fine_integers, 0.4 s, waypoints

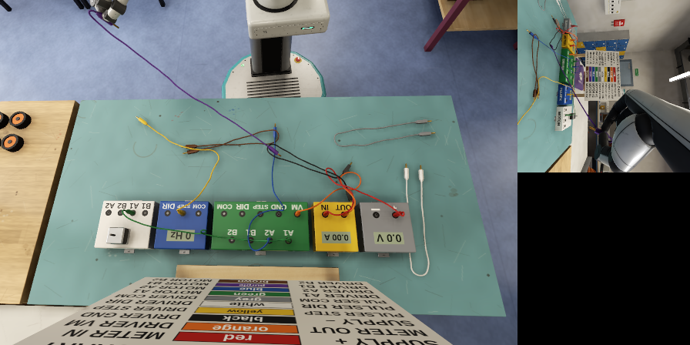R 445 -429 338, 58 -56 -59, 79 56 24, 0, tips 25 54 155, 26 78 157, 10 64 89, -14 61 79, -31 60 72. Base. Camera 983 -98 774, -32 -2 -95, 7 100 -5
44497,-42896,33765,11275,18982,-2590,0,2452,5442,15452,2600,7831,15680,964,6397,8870,-1448,6150,7919,-3146,5965,7212,0,0,0

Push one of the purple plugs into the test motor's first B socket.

44531,-42775,33730,11275,18983,-2587,0,2501,5932,15237,2668,7411,15472,961,6400,8862,-1469,6190,7865,-3100,5939,7289,-9,17,0
